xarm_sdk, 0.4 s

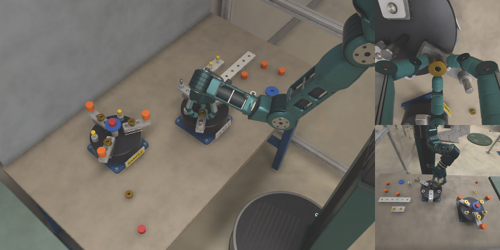R 481 22 137, 0 0 -100, -31 95 0, 32, tips 0 -24 152, 21 12 152, -21 12 152. Camera 120 824 1221, 28 -53 -80, -88 -48 1
arm.set_servo_cartesian([481.4, 21.9, 137.3, 180.0, -0.2, -161.7])
arm.set_gripper_position(183)
arm.move_thumb(0.0, -24.3, 152.2)
arm.move_index(20.9, 12.1, 152.2)
arm.move_middle(-20.9, 12.1, 152.4)

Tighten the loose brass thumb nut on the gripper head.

arm.set_servo_cartesian([481.2, 21.3, 137.4, 180.0, 0.2, -123.1])
arm.set_gripper_position(182)
arm.move_thumb(0.0, -24.0, 152.2)
arm.move_index(21.1, 12.0, 152.1)
arm.move_middle(-21.1, 12.1, 152.3)
